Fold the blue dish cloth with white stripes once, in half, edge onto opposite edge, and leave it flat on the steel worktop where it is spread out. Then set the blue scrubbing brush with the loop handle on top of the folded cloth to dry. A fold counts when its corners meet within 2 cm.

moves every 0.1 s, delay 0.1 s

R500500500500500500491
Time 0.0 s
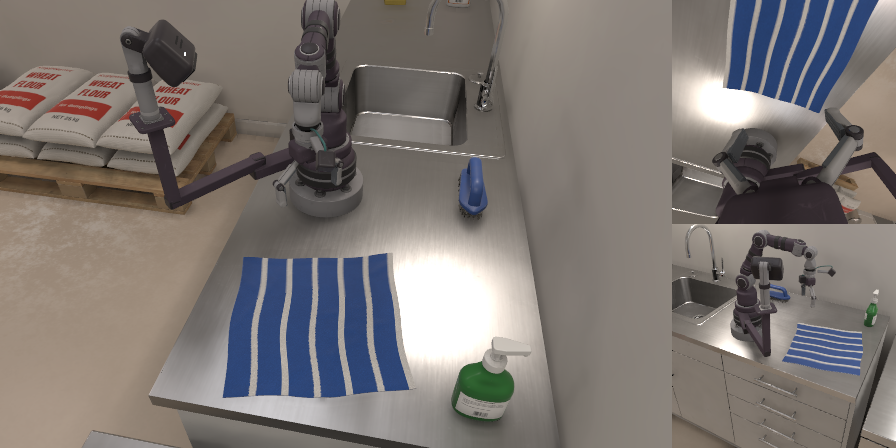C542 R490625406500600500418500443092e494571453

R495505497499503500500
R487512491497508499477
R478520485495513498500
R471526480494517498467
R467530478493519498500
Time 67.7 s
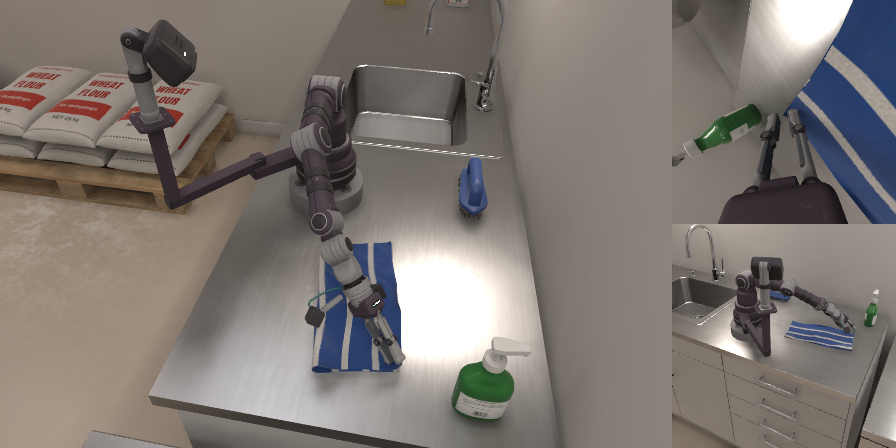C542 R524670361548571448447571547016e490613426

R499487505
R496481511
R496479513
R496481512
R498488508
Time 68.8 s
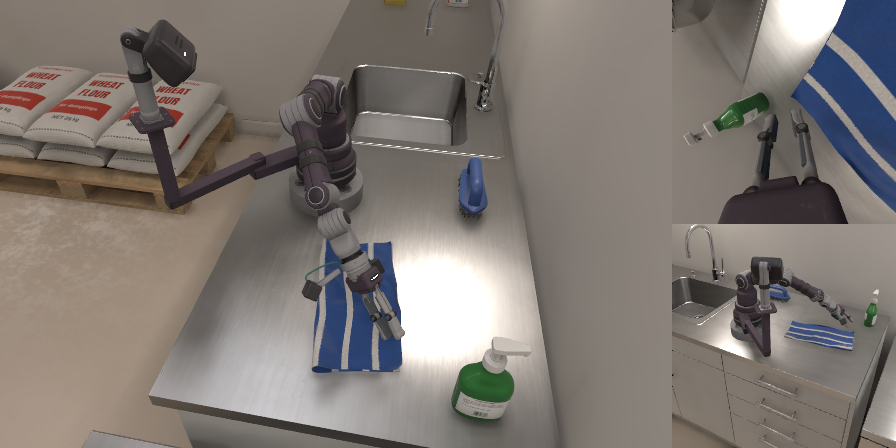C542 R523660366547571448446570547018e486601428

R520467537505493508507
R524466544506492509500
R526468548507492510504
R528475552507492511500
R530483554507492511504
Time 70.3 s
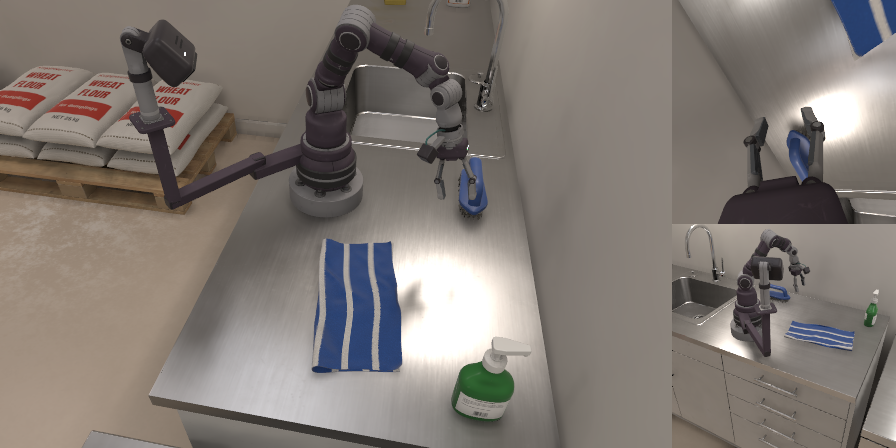C542 R559642433521596484409526534047e510574451

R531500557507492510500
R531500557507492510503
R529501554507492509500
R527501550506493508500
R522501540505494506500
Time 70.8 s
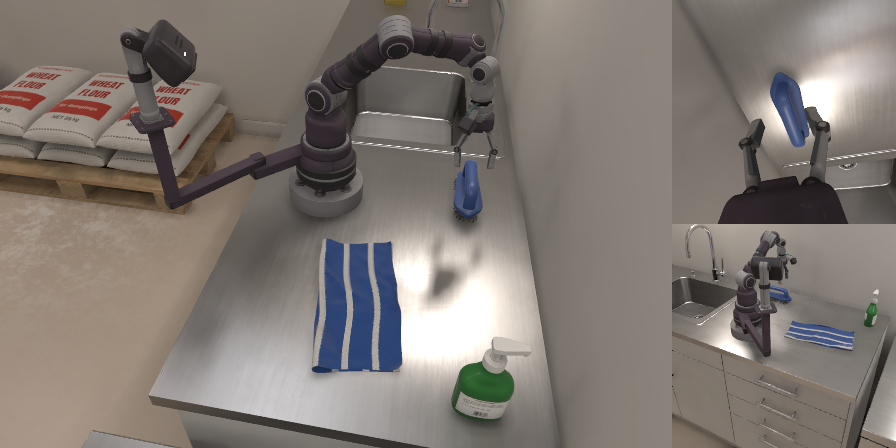C542 R573642459507600495403508524054e528581460

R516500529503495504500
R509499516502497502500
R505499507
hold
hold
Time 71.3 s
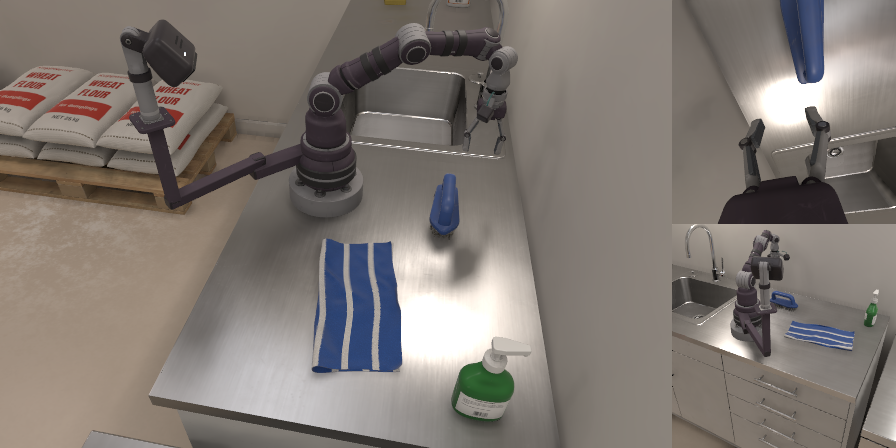C542 R579642471500600500402500518054e536588472

R500500500
R499500499
R492501493500501500500
R484503486
R475503477500502500500
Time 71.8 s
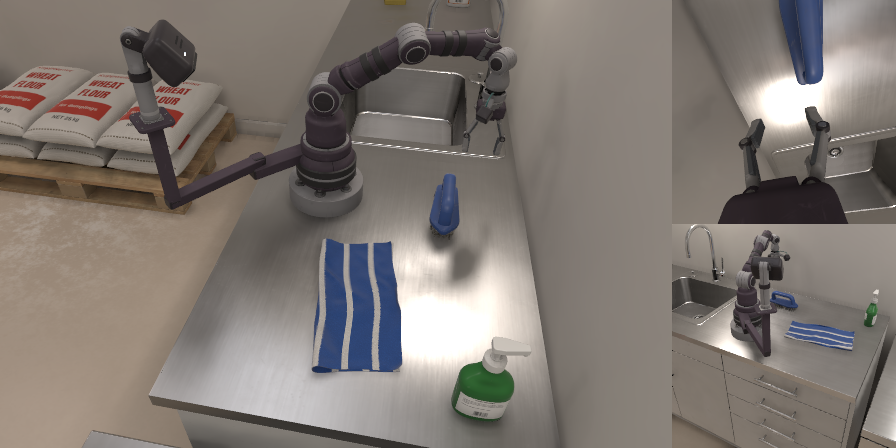C542 R578642469500600500402500519054e535588471

R469504472500502500500
R468504471
R470504474499502500500
R475503479
R482502484
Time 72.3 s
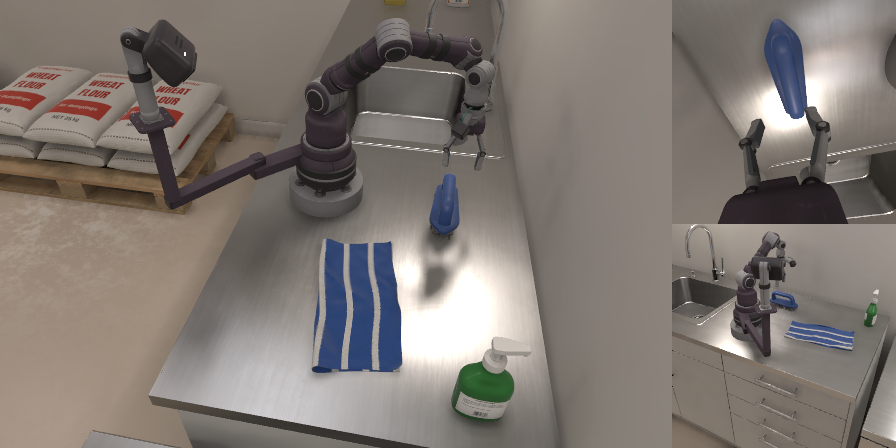C542 R565644458501600500402501522054e525580456

R489501491500501501500
hold
hold
hold
hold
R500512500500502500500
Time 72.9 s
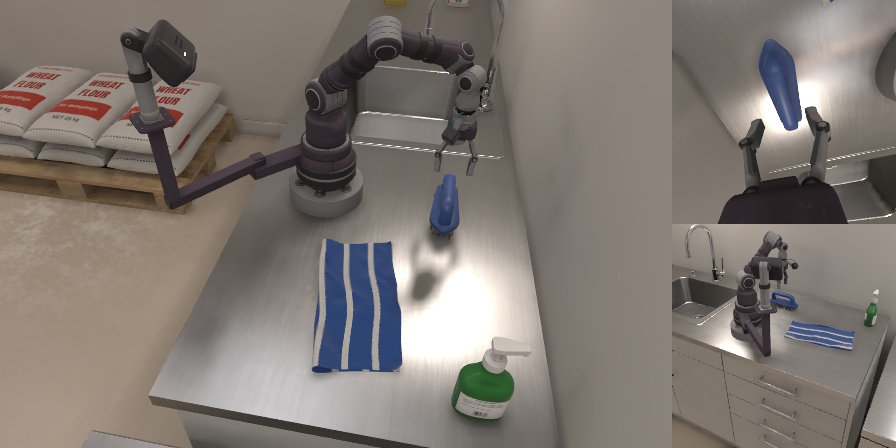C542 R561644455500600500403500523054e521579453

R499524500500503500500
R499532500e508516486
R499532500500501500497
R499529500
R499524500
